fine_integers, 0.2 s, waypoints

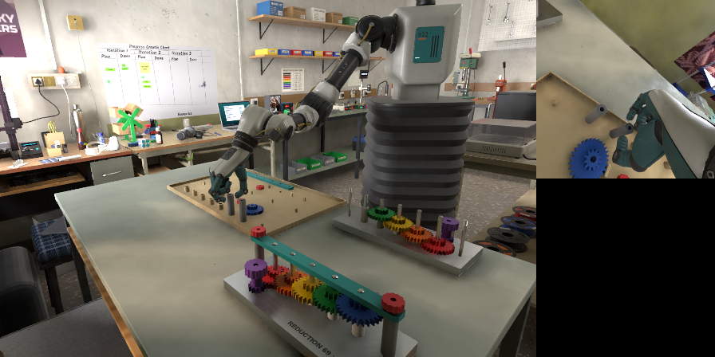R 519 -573 862, -1 0 -100, 75 -66 0, 16, tips 17 25 107, 17 69 107, 6 44 74, -10 40 66, -21 39 59. Base. Camera 1265 -348 1160, -94 -16 -30, -16 99 -3
51917,-57288,86188,28637,12881,-108,1600,1743,2520,10662,1735,6888,10737,598,4353,7382,-951,4011,6601,-2133,3931,5940,0,0,0

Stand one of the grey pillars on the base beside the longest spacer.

51948,-57263,86143,28640,12878,-107,925,1743,3020,10662,1735,6388,10837,599,4397,7312,-952,3919,6565,-2105,3933,5791,-9,-12,1
